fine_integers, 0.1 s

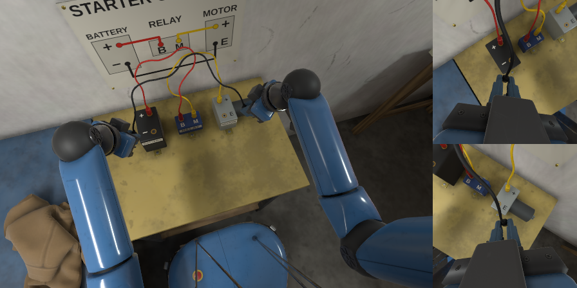R 492 -160 156, 40 22 -89, 64 -76 10, 13. L 497 170 167, 39 -24 -89, -68 -73 -11, 13. Base. Camera 174 52 767, 36 -14 -92, -31 -95 2
49164,-15980,15614,-27948,-10551,-7147,1302,49699,16966,16699,27643,-11292,7147,1303,0,0,0

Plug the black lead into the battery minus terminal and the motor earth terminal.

52124,-12777,13078,-27002,-8630,-9109,3,51837,13580,15064,26751,-9175,9015,0,-4,1,0
